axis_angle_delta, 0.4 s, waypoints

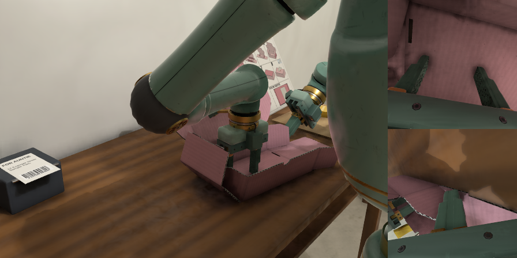R 450 -78 23, -11 74 -66, 10 -66 -75, 0. L 350 131 15, 0 0 -100, 15 -99 0, 69. Base. Camera -317 619 463, 81 -44 -38, -48 -88 0

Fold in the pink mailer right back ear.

right position: -0.9 0.3 0.0; rotation: -0.98 -0.13 0.15 1.7; gripper: 0.0
left position: -0.1 0.0 -1.1; rotation: 0.29 0.91 0.29 0.2; gripper: 7.0
base: 0.0 0.0 0.0
